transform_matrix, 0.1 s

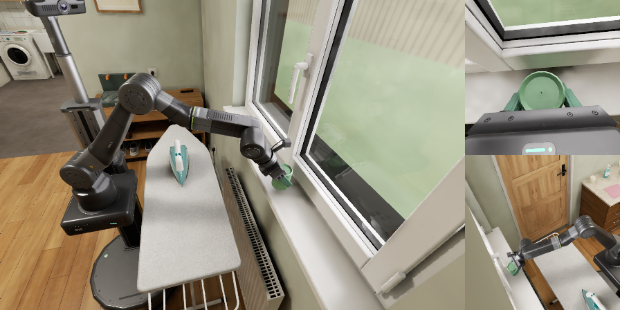R 297 742 1146, 0 64 -77, 100 1 0, 66. Camera 812 383 1704, -76 22 -62, 25 97 4
matrix: -0.006 1.000 -0.003 0.297 0.769 0.007 0.639 0.742 0.639 0.002 -0.770 1.146; gripper: 0.066

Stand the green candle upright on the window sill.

matrix: -0.007 1.000 -0.003 0.294 0.764 0.007 0.645 0.750 0.645 0.002 -0.764 1.124; gripper: 0.056
